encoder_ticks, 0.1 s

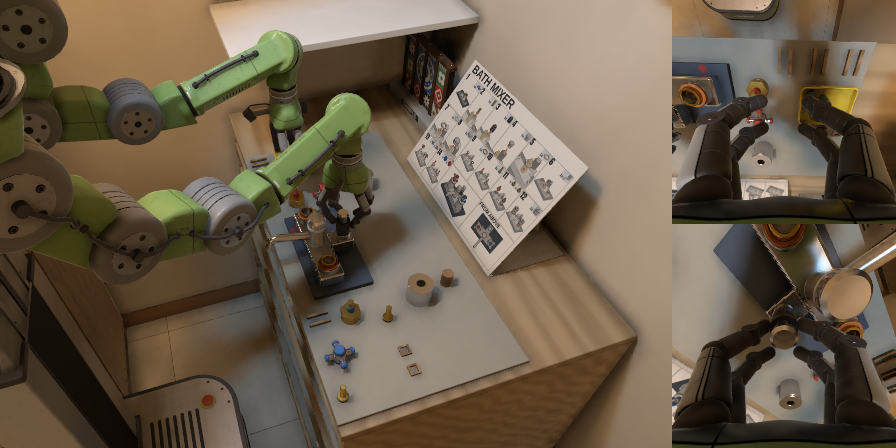R joints -29 30 19 52 135 127 20, 556 67 95, 0 0 -100, -81 59 0, 28, tips 18 -21 146, 18 23 147, -18 19 146, -18 -19 146. L joints 11 -20 82 42 48 -131 -53, 487 275 125, 0 0 -100, 0 100 0, 37, tips 19 26 147, 18 -26 146, -18 -26 147, -18 26 147. Torso joints 841. Base. Camera 280 -682 896, 22 66 -72, 95 -32 0
1717,2394,2267,2640,3581,3497,2272,28,18,-21,146,18,23,147,-18,19,146,-18,-19,146,2171,1820,2976,2529,2589,562,1443,37,19,26,147,18,-26,146,-18,-26,147,-18,26,147,841,0,0,2048

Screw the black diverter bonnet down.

1721,2403,2252,2648,3581,3499,2387,9,18,2,135,18,-14,128,-18,-15,127,-18,16,128,2171,1820,2976,2529,2589,562,1442,37,19,27,146,18,-26,146,-18,-27,146,-18,26,146,841,0,0,2048
